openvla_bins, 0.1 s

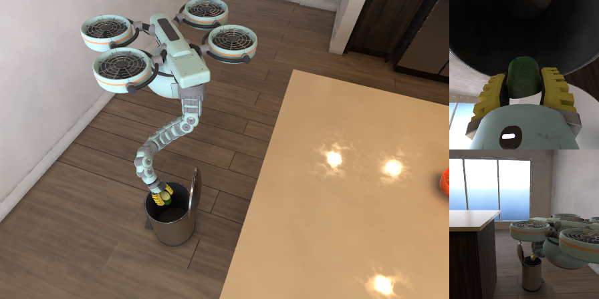R -304 248 1422, 42 77 48, 46 -64 61, 47. Camera 1677, 4 -61 -79

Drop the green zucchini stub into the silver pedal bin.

128 128 128 128 128 128 110
